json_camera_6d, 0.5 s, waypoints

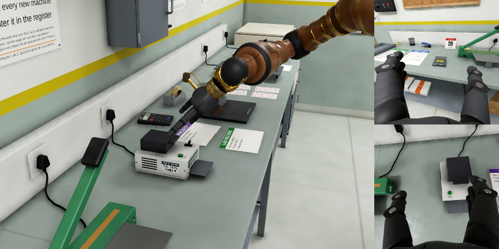R -19 -4 1172, -64 60 48, 32 -36 87, 126, tips 0 -75 145, 23 74 147, 0 74 147, -23 73 147. L 163 308 443, -99 2 10, 9 -30 95, 126, tips 0 76 145, 23 -74 147, 0 -74 147, -23 -74 147. Camera 657, 1 -92 -39
{"right": {"position": [-0.019, -0.004, 1.172], "rotation": [-0.702, -0.711, -0.040, 0.319, -0.364, 0.875], "gripper": 0.126, "thumb": [0.000, -0.075, 0.145], "index": [0.023, 0.074, 0.147], "middle": [0.000, 0.074, 0.147], "ring": [-0.023, 0.073, 0.147]}, "left": {"position": [0.163, 0.308, 0.443], "rotation": [-0.052, -0.953, -0.299, 0.089, -0.303, 0.949], "gripper": 0.126, "thumb": [0.000, 0.076, 0.145], "index": [0.023, -0.074, 0.147], "middle": [0.000, -0.074, 0.147], "ring": [-0.023, -0.074, 0.147]}}

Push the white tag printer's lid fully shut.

{"right": {"position": [-0.016, -0.007, 1.165], "rotation": [-0.704, -0.709, -0.039, 0.318, -0.364, 0.875], "gripper": 0.126, "thumb": [0.000, -0.076, 0.145], "index": [0.023, 0.074, 0.147], "middle": [0.000, 0.074, 0.146], "ring": [-0.023, 0.074, 0.147]}, "left": {"position": [0.163, 0.308, 0.444], "rotation": [-0.052, -0.953, -0.299, 0.090, -0.302, 0.949], "gripper": 0.126, "thumb": [0.000, 0.076, 0.145], "index": [0.023, -0.074, 0.147], "middle": [0.000, -0.074, 0.147], "ring": [-0.023, -0.074, 0.147]}}
